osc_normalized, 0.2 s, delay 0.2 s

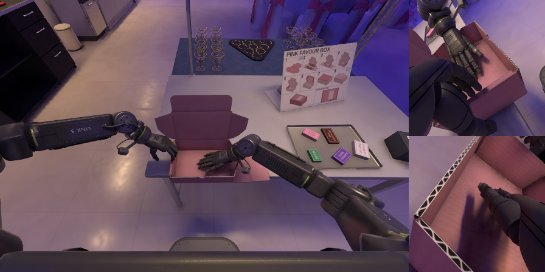R 424 -60 774, -8 0 -100, 14 99 -1, 25, tips 47 87 63, 22 120 81, 4 129 86, -15 120 84, -33 103 72. L 426 152 874, -11 -1 -99, -4 100 -1, 44, tips 12 -11 105, 18 -67 105, 3 -67 105, -10 -67 102, -23 -69 92. Base. Head 0 53. Camera 125 0 1415, 60 0 -80, 0 -100 0

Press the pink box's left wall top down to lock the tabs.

[0.000, 0.000, 0.000, 0.000, 0.000, 0.000, 0.75, 0.000, 0.000, 0.000, 0.000, 0.000, 0.000, 0.000, 0.000, 0.000, 0.000, 0.006, -0.013, 0.000, 0.000, 0.000, 0.000, 0.000, 0.000, 0.000, 0.000, 0.000, -0.09, 0.000, 0.000, 0.000, 0.000, 0.000, 0.000, 0.000, 0.000, 0.000, 0.000, 0.000, 0.000, 0.000, 0.000, 0.000, 0.000, 0.000, 0.000, 0.000, 0.000]
